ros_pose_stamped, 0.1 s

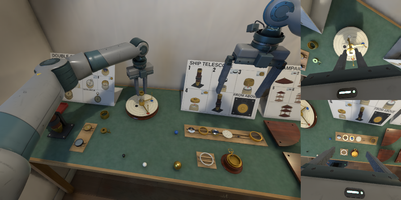R 590 -237 305, 0 0 -100, 0 -100 0, 128. L 739 172 126, 0 0 -100, 59 -81 0, 33. Base. Head 10 42. Camera 139 14 627, 73 13 -67, 17 -99 0
right_pose: {position: {x: 0.5902, y: -0.2371, z: 0.3048}, orientation: {x: 1.000, y: 0.000, z: -0.001, w: 0.000}}
right_gripper: {position: 0.1280}
left_pose: {position: {x: 0.7386, y: 0.1716, z: 0.1259}, orientation: {x: -0.950, y: -0.312, z: 0.001, w: 0.000}}
left_gripper: {position: 0.0327}
base: {forward: 0.0000, left: 0.0000, turn_left: 0.000}
head: {pan: 0.173, tilt: 0.733}

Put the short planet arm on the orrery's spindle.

right_pose: {position: {x: 0.5901, y: -0.2371, z: 0.3047}, orientation: {x: 1.000, y: 0.000, z: -0.001, w: 0.000}}
left_pose: {position: {x: 0.7397, y: 0.1721, z: 0.1189}, orientation: {x: -0.949, y: -0.316, z: 0.001, w: 0.000}}
left_gripper: {position: 0.0001}
base: {forward: 0.0000, left: -0.0001, turn_left: 0.000}
head: {pan: 0.171, tilt: 0.733}
